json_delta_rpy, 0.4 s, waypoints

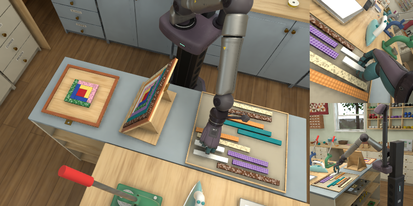R 437 505 920, 0 0 -100, 89 46 0, 17, tips 15 31 124, 23 63 125, 7 63 125, -9 40 58, -21 40 53. Base. Camera 819 525 1894, -33 -31 -89, -70 72 1

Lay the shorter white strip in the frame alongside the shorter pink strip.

{"arm": {"position": {"x": 0.0, "y": -0.1, "z": 36.0}, "grip": 0.02, "thumb": {"thumb_x": 0.8, "thumb_y": 11.5, "thumb_z": -2.9}, "index": {"index_x": -0.7, "index_y": -4.9, "index_z": -1.5}, "middle": {"middle_x": -0.7, "middle_y": -5.3, "middle_z": -1.8}, "ring": {"ring_x": -1.0, "ring_y": 1.6, "ring_z": -1.5}, "little": {"little_x": 0.2, "little_y": 0.7, "little_z": -0.9}}, "base": {"forward": 0.0, "left": 0.2, "turn_left": 0.0}}
